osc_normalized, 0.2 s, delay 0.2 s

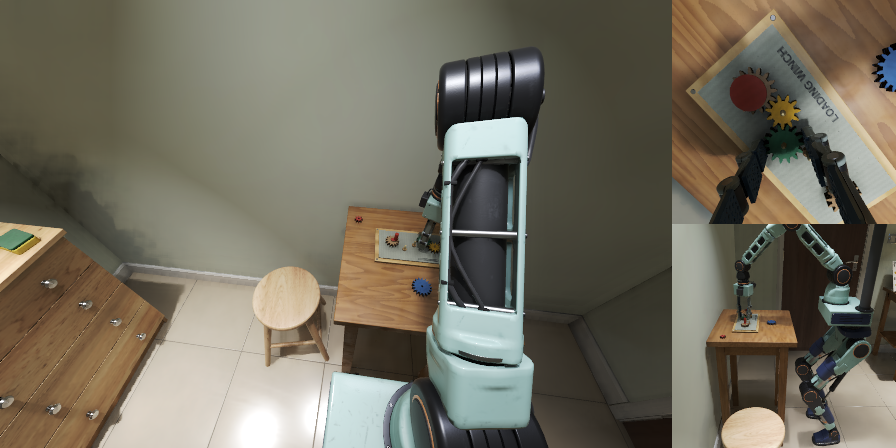R 537 -77 43, 0 0 -100, -91 41 0, 46. Base. Camera -2 145 667, 67 9 -74, 13 -99 0

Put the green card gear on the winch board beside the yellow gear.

[0.000, 0.000, 0.000, 0.000, 0.000, 0.000, 0.12, 0.000, 0.000, 0.000]
